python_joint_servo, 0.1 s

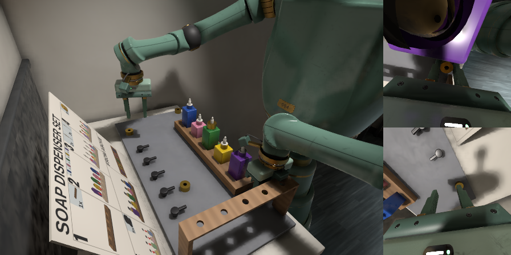R joints 55 37 -54 74 95 -111 -8, 523 -297 115, -1 0 -100, 95 -31 -1, 45. L joints 50 34 -89 111 -162 98 140, 310 120 27, 0 0 -100, -100 0 0, 29. Torso joints 452. Base. Camera 687 368 493, -42 -73 -54, -88 48 4
right.servo_j([0.959, 0.637, -0.950, 1.288, 1.665, -1.943, -0.141])
right.gripper.move(0.045)
left.servo_j([0.872, 0.599, -1.561, 1.945, -2.830, 1.716, 2.448])
left.gripper.move(0.029)
torso.move(0.452)
base.move(0.000, 0.000, 0.000)

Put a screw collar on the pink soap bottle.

right.servo_j([0.962, 0.606, -0.923, 1.129, 1.589, -1.862, -0.418])
left.gripper.move(0.000)
